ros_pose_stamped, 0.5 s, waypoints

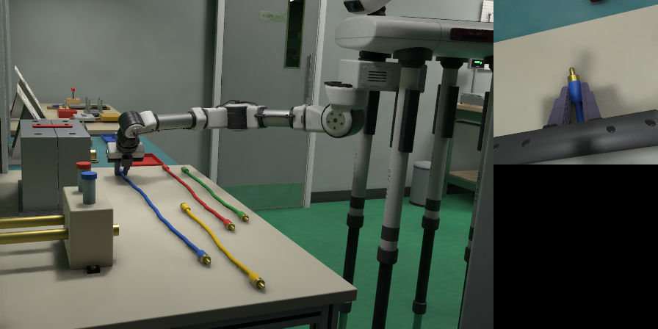R 915 -189 866, 20 -58 -79, -94 -33 0, 18. Base. Camera 698 1577 1281, -11 -97 -21, -99 10 6
pose: {position: {x: 0.9149, y: -0.1892, z: 0.8656}, orientation: {x: 0.770, y: -0.548, z: 0.266, w: 0.189}}
gripper: {position: 0.0176}
base: {forward: 0.0000, left: 0.0000, turn_left: 0.000}

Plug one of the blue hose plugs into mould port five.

pose: {position: {x: 0.9124, y: -0.1766, z: 0.8853}, orientation: {x: 0.794, y: -0.513, z: 0.274, w: 0.177}}
gripper: {position: 0.0000}
base: {forward: 0.0001, left: -0.0001, turn_left: 0.000}
